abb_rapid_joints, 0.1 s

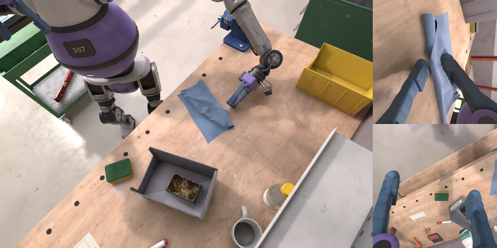R joints 127 5 -83 80 125 -104 82, 375 31 421, 0 0 -100, 0 100 0, 100. L joints 82 79 -127 52 7 74 -33, 438 601 38, 51 -72 -47, 27 -39 88, 20. Torso joints 282. Camera 896 475 783, -46 -7 -89, 6 99 -11
T_ROB_R: MoveAbsJ [126.6,5.3,-83.2,80.1,125.3,-104.4,81.6], vmax, fine, tool0;
T_ROB_R: g_MoveTo 100.0;
T_ROB_L: MoveAbsJ [81.5,78.9,-127.4,52.5,7.0,74.3,-32.9], vmax, fine, tool0;
T_ROB_L: g_MoveTo 19.8;
Set_torso [282.1];

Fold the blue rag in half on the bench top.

T_ROB_L: MoveAbsJ [81.3,78.7,-127.4,52.4,7.1,74.3,-33.0], vmax, fine, tool0;
